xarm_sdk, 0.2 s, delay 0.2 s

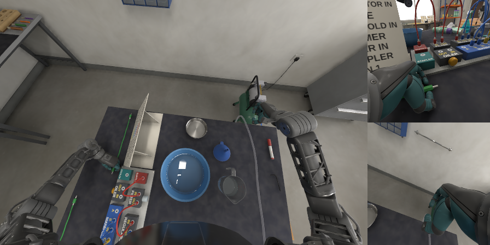R 469 -348 290, 4 16 -99, 97 -24 0, 12, tips 17 28 107, 17 66 107, 7 44 74, -10 41 66. L 216 455 0, -49 7 -87, 15 99 -1, 12, tips 17 -28 106, 18 -66 108, 6 -44 74, -10 -40 67. Base. Head 0 69. Camera 216 0 856, 36 0 -93, 0 -100 0
right.set_servo_cartesian([469.2, -347.7, 290.0, 179.8, -9.4, 75.9])
right.set_gripper_position(107)
right.move_thumb(17.3, 27.9, 106.6)
right.move_index(17.4, 66.3, 107.4)
right.move_middle(6.5, 43.6, 74.2)
right.move_ring(-10.2, 40.5, 65.7)
left.set_servo_cartesian([216.5, 454.7, -0.2, -179.7, -29.6, 171.0])
left.set_gripper_position(103)
left.move_thumb(17.2, -28.2, 106.4)
left.move_index(17.6, -66.0, 108.2)
left.move_middle(6.1, -43.6, 74.1)
left.move_ring(-9.8, -40.4, 66.6)
base.move(0.0, 0.0, 0.0)
head.move(0.0, 68.7)

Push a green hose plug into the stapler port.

right.set_servo_cartesian([469.3, -347.5, 290.2, 179.8, -9.4, 75.9])
right.set_gripper_position(102)
right.move_thumb(17.3, 28.0, 106.6)
right.move_index(17.2, 66.2, 107.3)
right.move_middle(6.5, 43.7, 74.3)
right.move_ring(-10.2, 40.7, 64.9)
left.set_servo_cartesian([215.9, 454.9, -3.7, -179.7, -29.6, 171.0])
left.set_gripper_position(102)
left.move_thumb(17.3, -30.1, 106.4)
left.move_index(17.5, -64.0, 108.2)
left.move_middle(6.0, -43.6, 74.3)
left.move_ring(-9.9, -40.6, 67.3)
